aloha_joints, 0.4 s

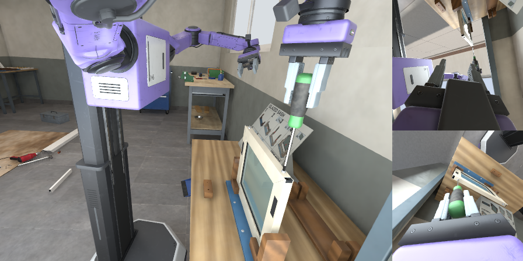R joints 117 59 79 98 -33 -125 34, 503 -301 431, 1 -2 -100, -74 67 -2, 30. L joints 143 66 33 101 12 -85 92, 459 221 439, -12 -85 -52, 89 -33 33, 55. Torso joints 836. Base. Camera 353 -678 496, -11 92 -37, 99 13 5
[2.494, 1.149, 0.584, 1.764, 0.217, -1.486, 1.607, 0.59, 2.036, 1.030, 1.375, 1.706, -0.571, -2.174, 0.599, 0.32, 0.836, 0.000, 0.000, 0.000]

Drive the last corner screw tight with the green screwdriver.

[2.490, 1.144, 0.586, 1.760, 0.220, -1.486, 1.605, 0.59, 2.061, 1.028, 1.329, 1.702, -0.569, -2.139, 0.786, 0.00, 0.836, 0.000, 0.000, 0.000]
